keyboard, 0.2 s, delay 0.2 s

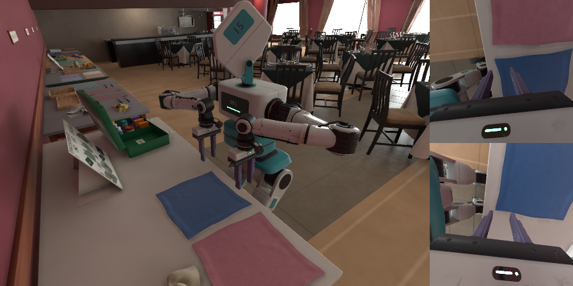R -52 589 951, 0 100 0, -82 0 -58, 49. L 98 587 739, 0 100 0, -82 0 -57, 49. Base. Camera 1500, -2 48 88, 100 3 0

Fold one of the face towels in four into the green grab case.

R> a1 f28 s2 L> a1 f28 s3
